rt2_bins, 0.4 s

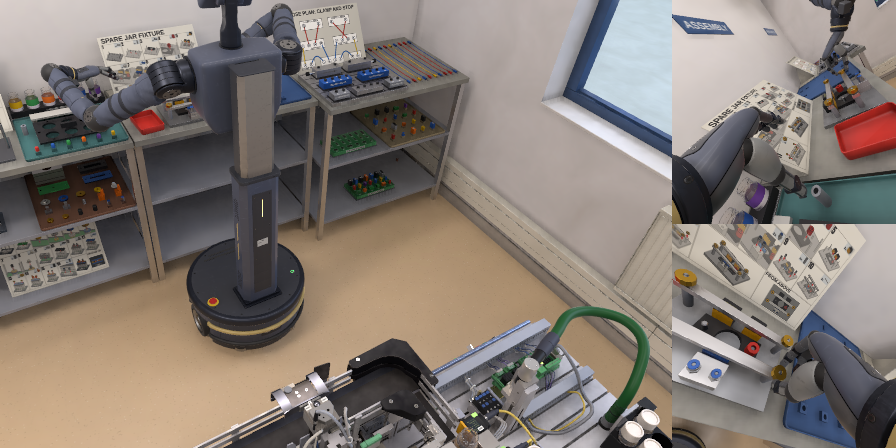R 454 -80 87, 1 0 -100, 100 -10 0, 12, tips 16 28 125, 15 66 126, 6 45 69, -10 42 62, -22 41 56. L 582 328 143, 15 -48 -86, -25 83 -50, 96, tips 15 12 123, 21 -106 124, 4 -106 125, -13 -107 122, -28 -104 102. Base. Camera -1597 701 1247, 61 -45 -65, -53 -84 8

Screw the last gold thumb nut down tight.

0 128 128 128 128 128 128 218 116 129 128 139 127 128 128 128 128 128 128 128 128 128 128 128 128 128 128 128 128 0 128 128 128 128 128 128 128 128 128 128 128 128 128 128 128 128 128 128
